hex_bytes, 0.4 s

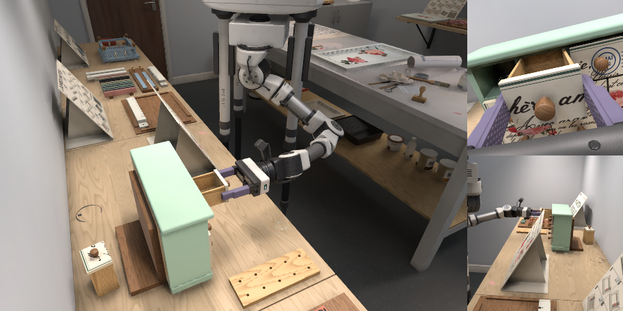R -38 526 651, -90 -1 -44, -44 0 90, 74. Base. Camera 718, 0 55 83, 100 0 0

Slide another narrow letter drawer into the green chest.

7FD8078C77F27E48126A4800800800
